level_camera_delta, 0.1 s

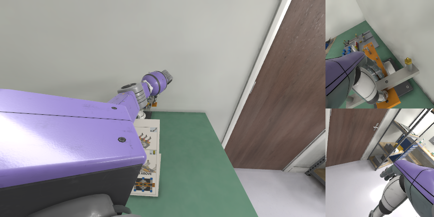R 401 41 -137, 0 100 0, 89 0 45, 96, tips 15 -12 123, 21 106 124, 4 106 125, -13 107 122. L -87 368 693, -1 99 16, 100 2 -7, 30, tips 15 -25 124, 24 -70 125, 6 -70 125, -10 -43 56. Base. Head 63 32. Camera 517, 0 52 85, 100 0 0

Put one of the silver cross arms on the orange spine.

R500500500t500500500 L500499500500500500501t500500500i500501500m499498501r500500500 B500500500 E499500
